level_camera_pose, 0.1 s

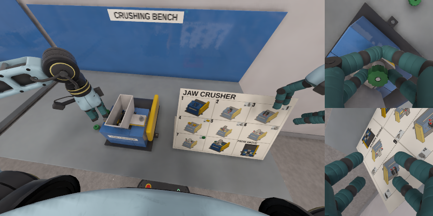R 355 238 174, 1 100 0, -42 0 91, 36, tips 19 -26 131, 19 26 131, -19 26 131, -19 -26 131. L -252 372 250, 0 100 0, -55 0 83, 0, tips 19 8 126, 19 -2 124, -19 -20 131, -19 18 130. Camera 552, 0 80 61, 100 0 0
R589559294501600500458500591036t500500500i500500500m500500500r500500500 L437593312500600500445500583000t500500500i500500500m500500500r500500500

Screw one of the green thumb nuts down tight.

R589559293501600500458500591037t500500501r500501500 L437593313500600500446500584000t500499499i500501497m500519489r500483490
